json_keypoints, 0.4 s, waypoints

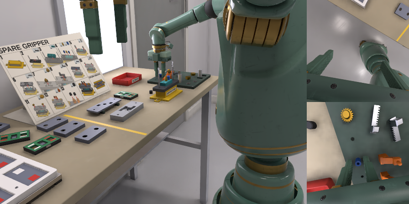R 470 -546 16, 0 0 -100, -97 26 0, 26. L 338 334 323, 0 0 -100, 0 -100 0, 110. Base. Camera 118 826 400, 26 -90 -35, -96 -26 -4
{"right": {"points": [470.5, -545.8, 136.1, 492.5, -551.6, 16.1, 448.2, -539.7, 16.1]}, "left": {"points": [337.9, 334.1, 442.9, 338.0, 269.1, 322.9, 337.9, 399.1, 322.9]}, "base": [0.0, 0.0, 0.000]}

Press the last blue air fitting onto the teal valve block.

{"right": {"points": [469.8, -546.2, 136.6, 482.7, -549.5, 16.6, 456.8, -542.6, 16.6]}, "left": {"points": [337.8, 334.1, 442.9, 337.9, 269.1, 322.9, 337.8, 399.1, 322.9]}, "base": [0.0, 0.1, 0.000]}
